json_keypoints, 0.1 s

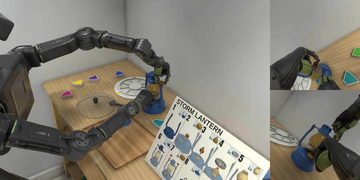R 621 214 68, 43 55 -72, 45 56 70, 0, tips 21 44 81, 17 48 125, 6 44 74, -10 40 66, -22 38 60. L 679 199 187, 0 0 -100, -82 -57 0, 2, tips 1 -34 124, 29 -58 125, 7 -44 73, -10 -41 65, -22 -40 59. Base. Camera 483 -962 870, 5 85 -53, 100 -7 -2
{"right": {"points": [569.0, 148.2, 154.0, 616.7, 208.2, 61.1, 625.7, 219.3, 75.1], "thumb": [21.1, 43.7, 80.6], "index": [17.0, 48.5, 124.7], "middle": [5.8, 43.9, 74.3], "ring": [-10.2, 40.3, 66.2], "little": [-22.1, 38.4, 59.8]}, "left": {"points": [678.7, 199.4, 307.0, 669.6, 193.2, 187.0, 687.8, 205.7, 187.0], "thumb": [1.1, -33.7, 124.1], "index": [29.1, -57.7, 124.8], "middle": [6.6, -43.9, 73.3], "ring": [-10.2, -40.7, 65.4], "little": [-21.9, -40.1, 59.1]}, "base": [0.0, 0.0, 0.000]}

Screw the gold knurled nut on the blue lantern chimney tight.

{"right": {"points": [571.0, 148.0, 139.2, 617.9, 205.5, 44.5, 627.1, 216.9, 58.1], "thumb": [21.1, 43.9, 80.6], "index": [20.3, 32.3, 117.3], "middle": [5.8, 43.9, 74.2], "ring": [-10.3, 39.5, 66.5], "little": [-21.8, 39.1, 60.3]}, "left": {"points": [680.7, 201.3, 305.4, 669.0, 193.2, 185.4, 692.3, 209.2, 185.4], "thumb": [1.1, -29.7, 124.1], "index": [28.1, -64.7, 125.8], "middle": [6.5, -44.3, 72.7], "ring": [-10.2, -40.7, 65.1], "little": [-21.7, -40.2, 59.1]}, "base": [0.1, 0.1, 0.000]}
